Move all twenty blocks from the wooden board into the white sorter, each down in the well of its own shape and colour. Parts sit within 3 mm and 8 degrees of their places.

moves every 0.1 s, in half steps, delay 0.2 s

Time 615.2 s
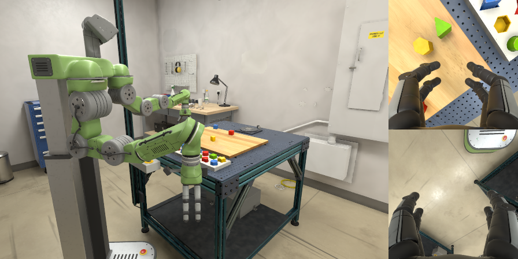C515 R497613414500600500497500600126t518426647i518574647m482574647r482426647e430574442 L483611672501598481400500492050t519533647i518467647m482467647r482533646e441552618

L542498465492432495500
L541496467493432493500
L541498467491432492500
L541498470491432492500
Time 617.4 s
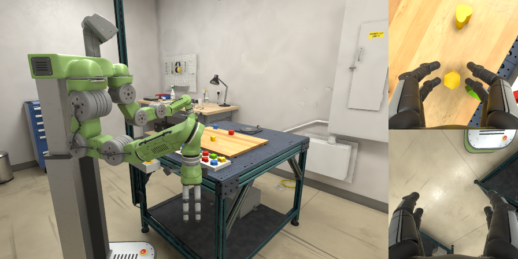C515 R497613414500600500497500600126t518426647i518574647m482574647r482426647e430574442 L504617657532594488464500407051t519533647i518467647m482466647r482533646e438565603

Lt500487500i500512500m500512500r500488500
L498500496t500487500i500512500m500512500r500488500
Lt500488500i500513500m500512500r500488500
Lt500499499i500502499m500504499r500497499
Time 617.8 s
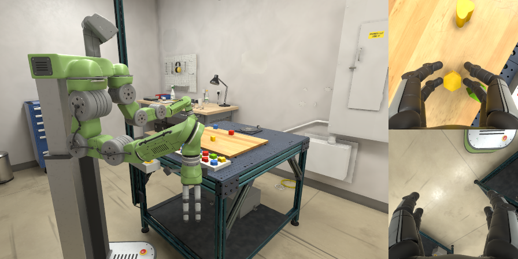C515 R497613414500600500497500600126t518426647i518574647m482574647r482426647e430574442 L504619658532594488464500407031t519523647i518476647m482475647r482525647e438566603

Lt500499498i500504497m500509496r500492497
Lt500496497i500508495m500515494r500486494
Lt500493497i500511496m500518494r500483494
Li500508497m500517494
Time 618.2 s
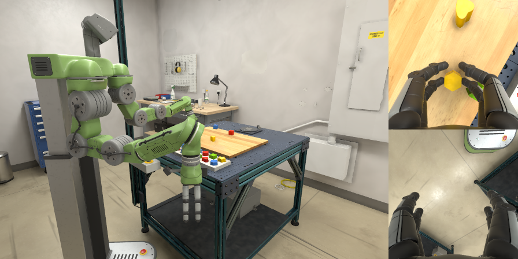C515 R497613414500600500497500600126t518426647i518574647m482574647r482426647e430574442 L504619657532594488464500407017t519517646i518484645m482476647r482524647e438566603

hold
hold
Li500499500
Li500500501
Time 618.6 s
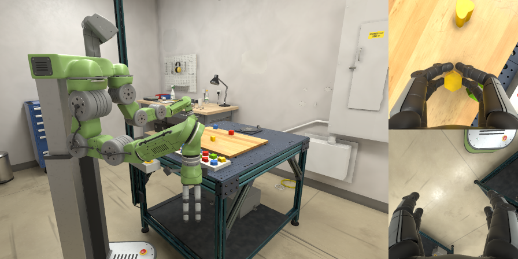C515 R497613414500600500497500600126t518426647i518574647m482574647r482426647e430574442 L504619657532594488464500407002t519511643i518493642m482476646r482524646e438566603

hold
Li500501500
L498494499
L498484499
L498470499i500499500
L498456499
L497452498
L497458498
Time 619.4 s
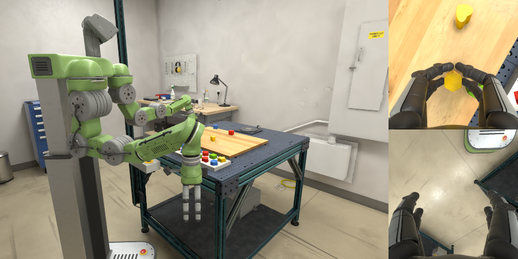C515 R497613414500600500497500600126t518426647i518574647m482574647r482426647e430574442 L504616658532594488464500407002t519511643i518493642m482476646r482524646e438565603

L492472495500498500500
L476484489500494500500
L453494484500486500500
L429498477500476500500i500501500e453536459
